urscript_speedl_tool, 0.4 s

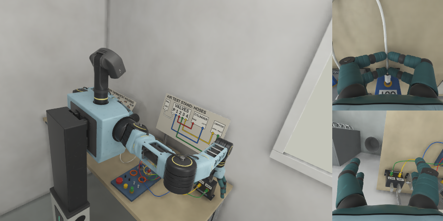R 307 638 671, -1 100 0, -86 0 50, 112, tips 19 -66 131, 19 66 131, -19 66 131, -19 -66 131. L -131 809 1155, 2 100 2, -73 0 68, 0, tips 19 7 110, 19 -9 110, -19 -8 110, -19 8 110. Base. Camera 856, 6 39 92, 99 -15 0

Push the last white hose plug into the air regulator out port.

speedl(in_tool([0.000, 0.000, 0.000, 0.00, 0.00, 0.00]), a=5) # right
rq_move(1) # right
set_thumb([0.000, 0.000, 0.000]) # right
set_index([0.000, 0.000, 0.000]) # right
set_middle([0.000, 0.000, 0.000]) # right
set_ring([0.000, 0.000, 0.000]) # right
speedl(in_tool([-0.010, 0.001, 0.001, 0.00, 0.00, 0.00]), a=5) # left
rq_move(254) # left
set_thumb([0.000, 0.000, 0.000]) # left
set_index([0.000, 0.000, 0.000]) # left
set_middle([0.000, 0.000, 0.000]) # left
set_ring([0.000, 0.000, 0.000]) # left
set_base([0.000, 0.000, 0.000])
